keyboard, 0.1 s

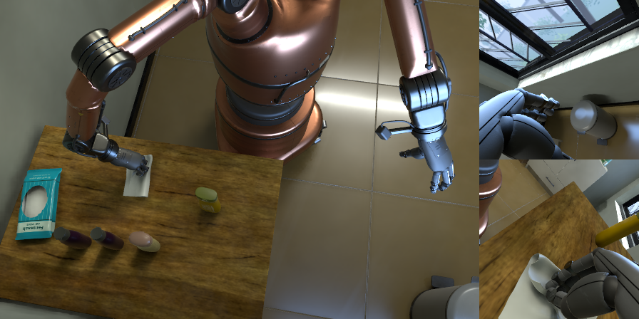R -321 1118 411, -1 100 1, 97 1 -26, 0, tips 13 39 101, 18 46 104, 4 46 104, -10 44 102. L 373 838 292, 0 100 0, -58 0 81, 81, tips 13 10 103, 18 -89 104, 3 -89 105, -11 -90 102. Camera 1131, -2 93 36, 100 2 0

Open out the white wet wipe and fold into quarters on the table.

R> d1 r2 q1 j1 middle 0 -1 0
